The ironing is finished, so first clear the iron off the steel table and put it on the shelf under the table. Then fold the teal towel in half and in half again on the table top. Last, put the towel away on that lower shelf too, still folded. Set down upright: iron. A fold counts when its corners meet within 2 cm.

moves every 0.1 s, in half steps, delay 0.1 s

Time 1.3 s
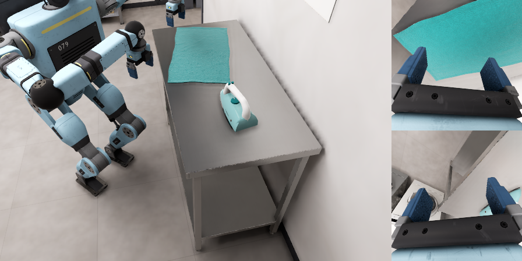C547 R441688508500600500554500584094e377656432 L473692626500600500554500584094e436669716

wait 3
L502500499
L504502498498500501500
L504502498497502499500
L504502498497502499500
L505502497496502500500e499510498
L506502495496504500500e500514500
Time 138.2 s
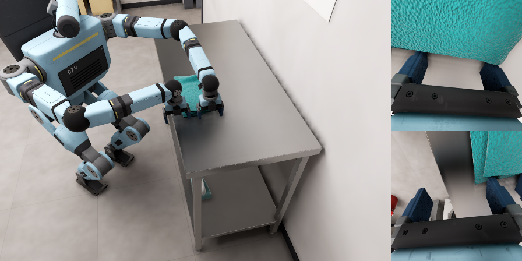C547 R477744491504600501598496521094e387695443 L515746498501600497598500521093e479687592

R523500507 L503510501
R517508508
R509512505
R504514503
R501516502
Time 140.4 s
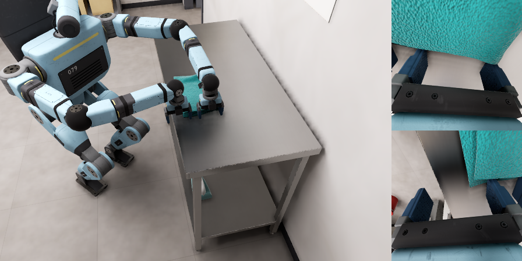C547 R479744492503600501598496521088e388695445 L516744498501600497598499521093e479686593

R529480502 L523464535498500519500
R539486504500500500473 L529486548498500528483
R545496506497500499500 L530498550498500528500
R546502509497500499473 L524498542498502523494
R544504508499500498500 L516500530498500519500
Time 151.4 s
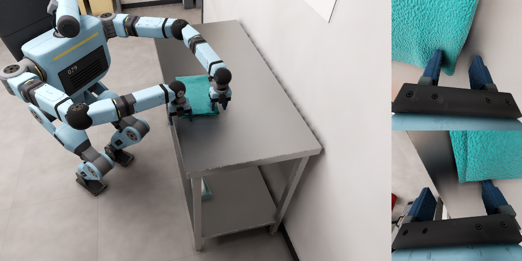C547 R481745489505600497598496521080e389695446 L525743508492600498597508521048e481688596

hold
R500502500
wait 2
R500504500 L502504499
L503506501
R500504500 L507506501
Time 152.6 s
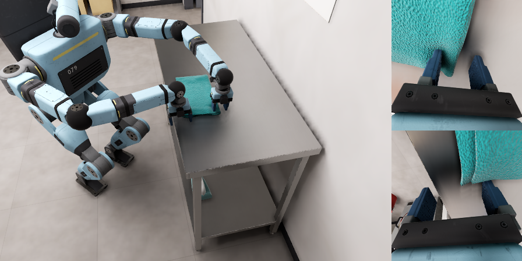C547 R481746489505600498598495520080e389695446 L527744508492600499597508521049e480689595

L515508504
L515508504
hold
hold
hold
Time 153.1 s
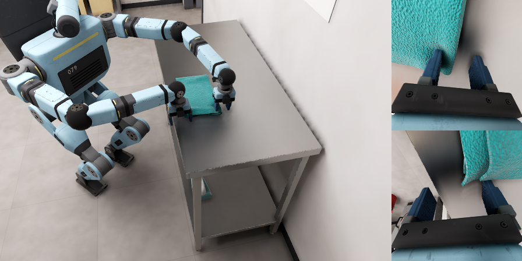C547 R481746489505600498598495520080e389695446 L530745509492600499597508521049e480690593

L508508503
L512510503
L512508503
L512508503
L507504501
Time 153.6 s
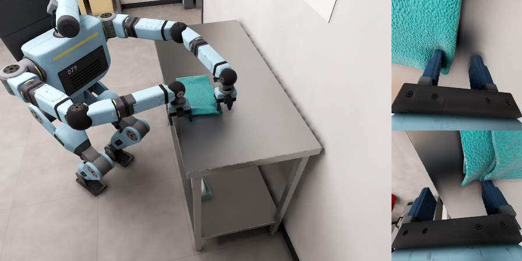C547 R481746489505600498598495520080e389695446 L532745509492600499597508521049e480690593

L503500501
L498494501
L496486500
L495476498
L496472497e498480501
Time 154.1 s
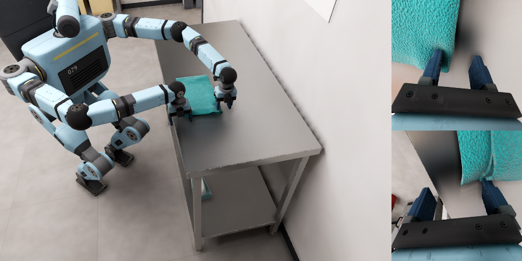C547 R481746489505600498598495520080e389695446 L531743509492600499597508521048e480689593

L500482500e498484501
L500494500
hold
hold
R501498497 L496496502499500503500
R502492495 L492494502499500507497
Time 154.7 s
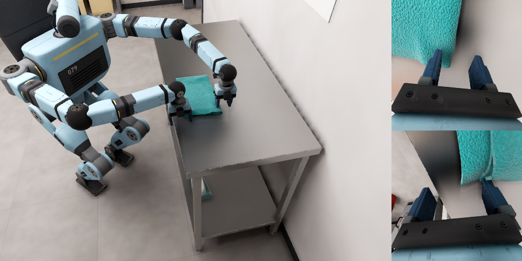C547 R481746489505600498598495521080e389695446 L531739509493600499598507521048e480687593

R500484491 L490494502497498508500
R500478491 L490494502497500508500
R494468501 L489496505498500510497
R484462517 L488500503498500510495
R469476543503498501500 L486502504498500510500
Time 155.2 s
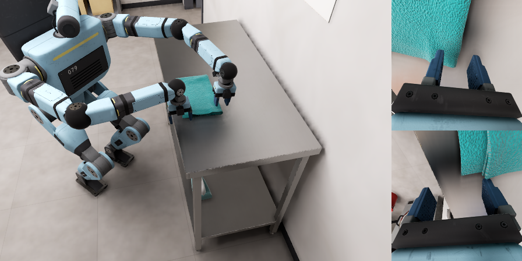C547 R481742487505600497598496520080e388693445 L529738510486599497597514521042e480687595

R458494566505498502500 L486502504497500508500
R458506571 L491502504499500507500
R464514564503500501500 L493502503499500507497
R475520550 L494502501498500505500
R486520535 L495502503500500504500
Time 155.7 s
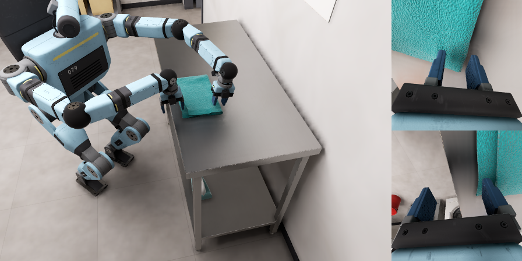C547 R471739503504600500598496521080e388692444 L525738511478597495595523521037e481689597

R493512519 L496500502
hold
R500500500
hold
R501502502 L500502500
R501506502 L504510500498500501500
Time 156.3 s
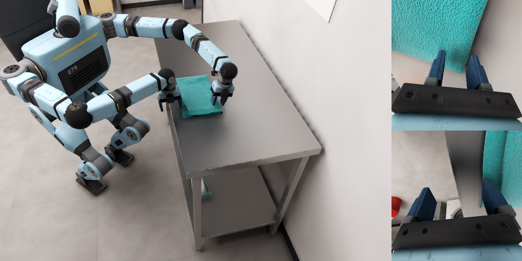C547 R469742508504600500598496521080e389693445 L525738511476597495595525521037e481689597

R503512501 L507520501
R503516501 L507524501
R501516502 L505524502
R500512500 L503518501
R500510500 L500512500500500500493
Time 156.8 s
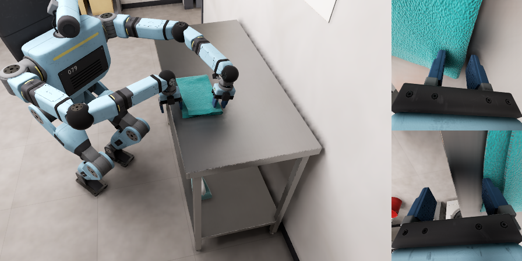C547 R469745509504600501598496521080e389695446 L526743512475597494595525520037e481692597

L497506499
L496502500499500503486
L493500499499500507500
R500502500501500502500 L493502499499500507490
L493502499499500507500
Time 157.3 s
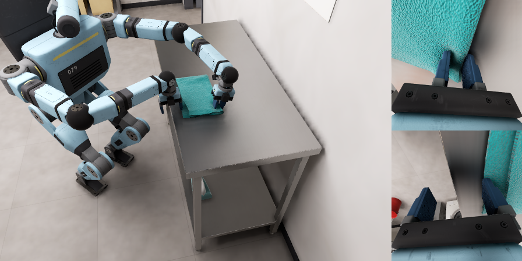C547 R469746509504600501598496521080e389696446 L525744511474596494594527520024e481693597

L495500498497500508496e498496496
Re500496500 L494500496497500508500
L493500499499500507495e500506500
L493500499499500507495e500514500
Le499506498
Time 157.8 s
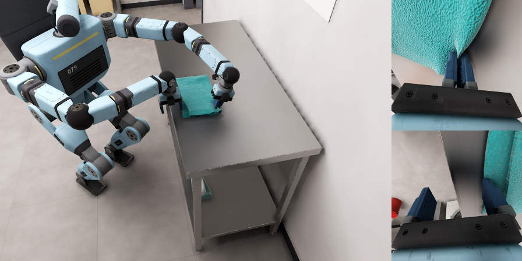C547 R469746509504600501598496521080e389695446 L523744511466594492592535520005e481693596

R500502500 L499500498499500503500
hold
L500502500500500500490
L500502500
hold
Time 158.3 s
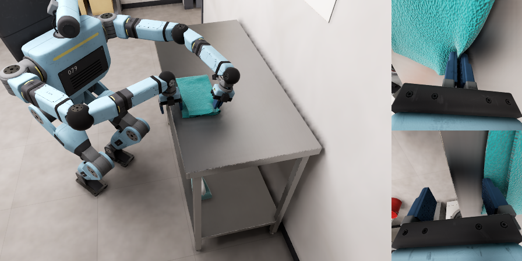C547 R469746509504600501598496521080e389696446 L523744511464593491591537520004e481694596

hold
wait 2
R500504500 L500494500
L497486499
L493484499500502500500
L488488499
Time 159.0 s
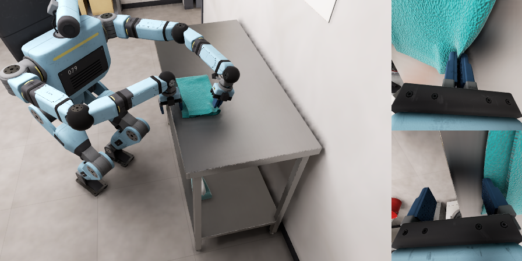C547 R469746509504600501598496521080e389696446 L522742511464593492591537520004e481693596

R500504500 L486492498501504502500
L484496499
L481498498500504500500
L484500499498504501500
L483504497498504501500
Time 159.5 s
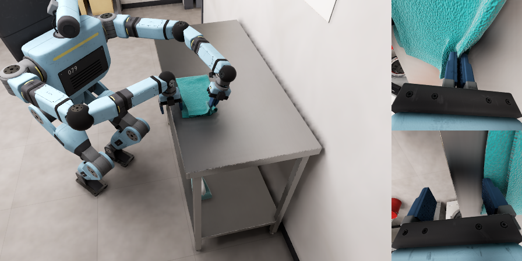C547 R469746509504600501598496521080e389696446 L517740510464593493591537517004e482692598

L483506497500504500500
hold
L497500499
hold
L500502500
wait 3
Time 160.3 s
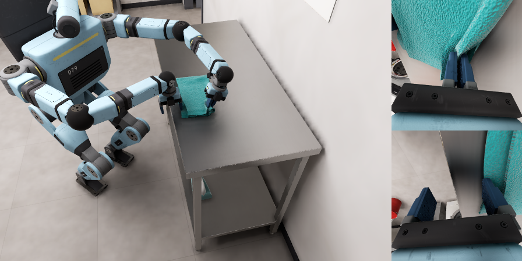C547 R469746509504600501598496521080e389696446 L515741510464593494592537515004e482692600

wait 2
R501488497 L497502499
R503472492 L494502496
R508468479498500501500 L491502495
R514474465 L491502495
R524484447498500501500 L494506496
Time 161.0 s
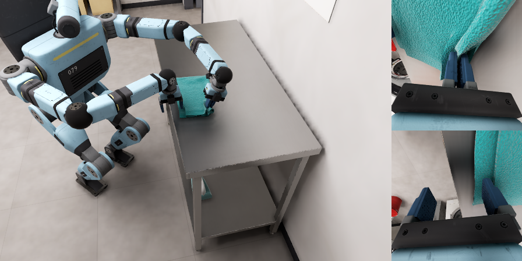C547 R470741505504600500598496521080e389693445 L513741509464593494592537515004e482692600

R531492435496500502500 L496510497
R533498434496500500500 L499510498
R532504441 L499510498
R526512457 L497512499
R520518473 L499514498
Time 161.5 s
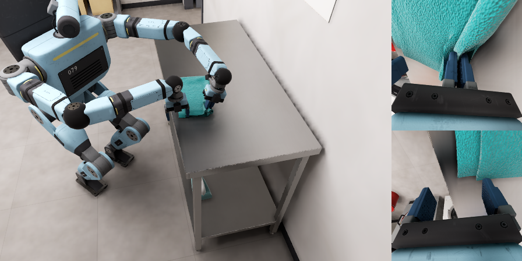C547 R478740489504600498598497522080e388692444 L513743509464593494592537515004e482693600

R512512488 L500512500
R505504496
L500510500500502500500
hold
hold
R494506496499502498500
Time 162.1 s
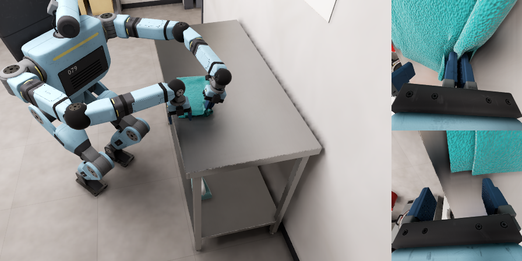C547 R480742486504600498598497522080e388694445 L513743509464593494592537514004e482693599

R488512493
R490514494
R496514500 L500510500
R498510505
R498504510
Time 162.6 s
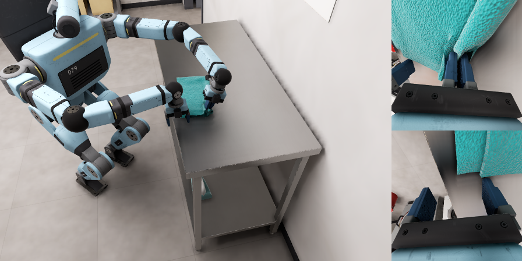C547 R478744486505600497598496521080e387695443 L513743509464593494592537514004e482693599

R499500512
R499500512
R499500512
R500502509
R500504504
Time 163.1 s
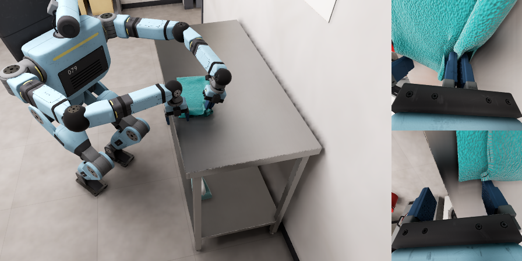C547 R477744489505600497598496521080e387695443 L513743509464593494592537514004e482693599

R501508502
R502510499
R502508499
hold
hold
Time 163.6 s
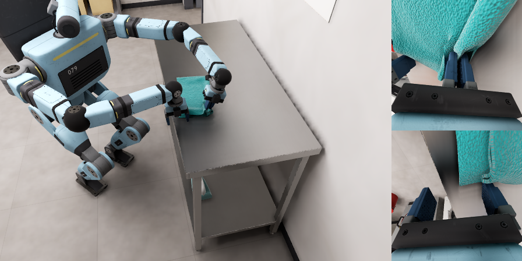C547 R477746489505600497598496521080e387696443 L513743509464593494592537514004e482693599

R502498495
R502496490
R504496485
R505494482
R504484485
R502474490
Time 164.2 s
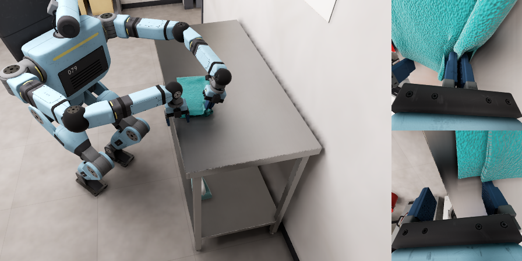C547 R478745486505600498598496521080e387695443 L513743509464593494592537514004e482693599

R503470496502492499500
R504474500502484499495
R506486504502476499500
R508496507504470498492
R511502508504466498500
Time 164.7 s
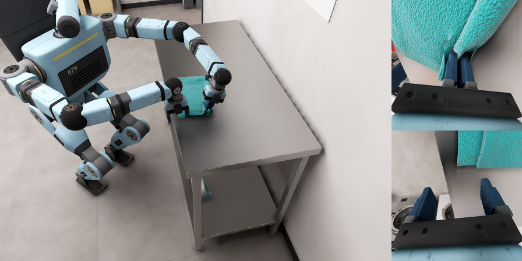C547 R479738486506600499595495532075e386692442 L513743509464593494592537514004e482693599

R511504510504464498497
R511504510504464498500
R511504510504466498496
R511502510504466498500
R510502511505466497497
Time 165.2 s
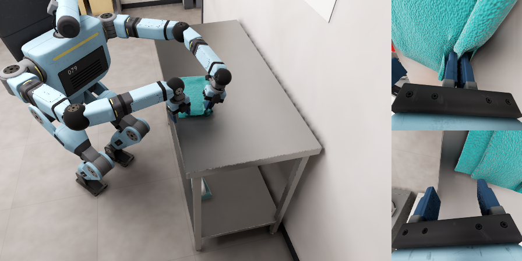C547 R481738488507600505579492561065e388694444 L513743509464593494592537514004e482693599

R509502509505466497500
R510502506504464498497
R511504508504464498500
R510504511504466500497
R510502511504466500500
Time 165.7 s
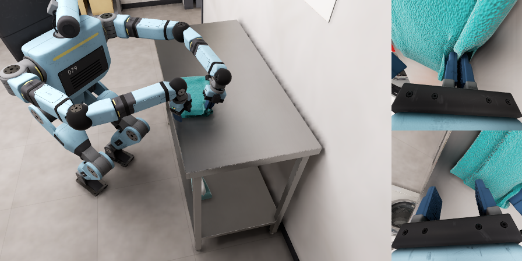C547 R484738491506599511556488582059e389696446 L513743509464593494592537514004e482693599

R511502508504466498496
R511504508504466498500
R510504511504464498497
R509502509504464498500
R508502507504468498500
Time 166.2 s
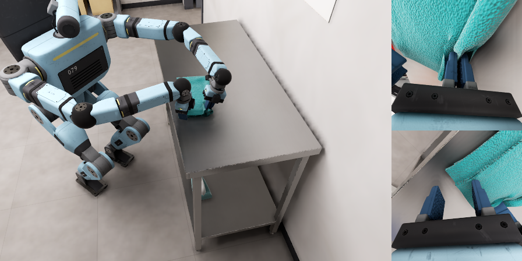C547 R486739494502599516522483596049e392698450 L513743509464593494592537514004e482693599

R508502507504472498500
R508502507504474498497
R507502506502480499500
R504502505502486499500
R503502501
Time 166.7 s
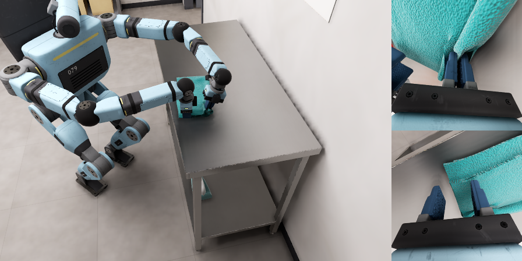C547 R488739496499598520495480598046e394699454 L513743509464593494592537514004e482693599

hold
hold
hold
R506510504500500500495
R509520509501500502492
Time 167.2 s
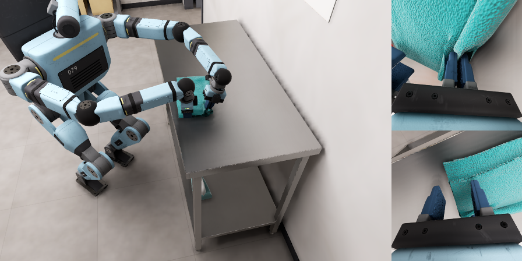C547 R488739496499598520492480598046e395699454 L513743509464593494592537514004e482693599

R506524508
R504520503502500499500
R503514501502500499500
R503510501500500500494
R502506504
